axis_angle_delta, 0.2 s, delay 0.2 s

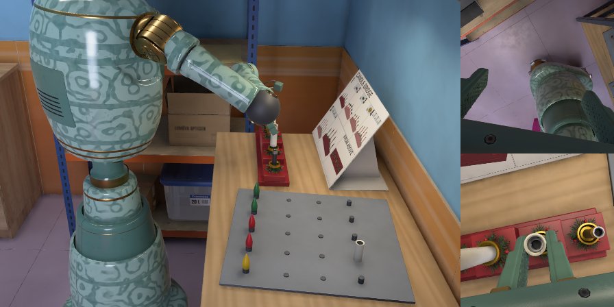R 427 -332 151, 34 -37 -87, -73 -68 1, 21. L 398 262 211, 0 0 -100, 0 -100 0, 110. Base. Camera -768 -1257 849, 65 60 -47, 69 -72 1

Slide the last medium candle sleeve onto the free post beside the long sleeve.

right position: 0.0 0.0 -1.3; rotation: -0.07 -0.87 0.48 0.3; gripper: 1.5
left position: 0.0 0.0 0.0
base: 0.0 0.0 0.0
